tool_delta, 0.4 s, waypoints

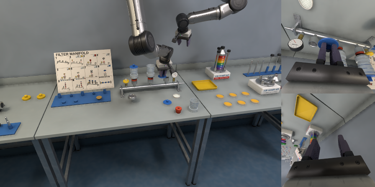R 299 388 1308, 23 91 35, -83 0 55, 53. L 143 558 1171, -5 97 23, -97 0 -24, 15. Base. Camera 732, -1 52 85, 100 1 0

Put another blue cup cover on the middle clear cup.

R500500500 L470516448500499501485 B500500500
